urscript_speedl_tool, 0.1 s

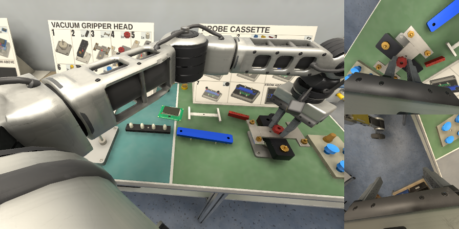R 482 222 -50, 0 100 0, 39 0 92, 110. L 311 339 275, 0 100 0, -46 0 89, 27. Base. Head 36 46. Camera 429, 0 72 70, 100 0 0

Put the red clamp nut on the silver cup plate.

speedl(in_tool([0.000, 0.000, 0.000, 0.00, 0.00, 0.00]), a=5) # right
rq_move(0) # right
speedl(in_tool([0.000, 0.001, -0.020, -0.02, 0.02, 0.20]), a=5) # left
rq_move(254) # left
set_base([0.000, 0.000, 0.00])
set_head([0.00, 0.00])
